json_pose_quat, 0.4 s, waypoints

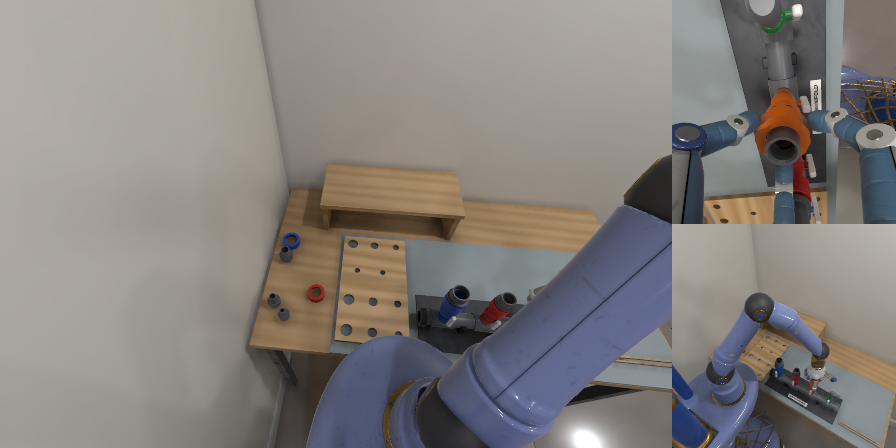R 332 -318 183, 0 -1 -100, -79 61 -1, 48, tips 0 -32 146, 27 16 147, -28 17 146. Base. Camera 15 158 842, 61 6 -79, 10 -100 0
{"arm": {"position": [0.332, -0.318, 0.183], "rotation": [0.000, 0.442, -0.897, 0.006], "gripper": 0.048, "thumb": [0.000, -0.032, 0.146], "index": [0.027, 0.016, 0.147], "middle": [-0.028, 0.017, 0.146]}, "base": [0.000, 0.000, 0.000]}

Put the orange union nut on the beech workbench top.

{"arm": {"rotation": [0.000, 0.443, -0.897, 0.006], "gripper": 0.025, "thumb": [0.000, -0.006, 0.135], "index": [-0.005, -0.003, 0.128], "middle": [0.003, -0.002, 0.129]}}
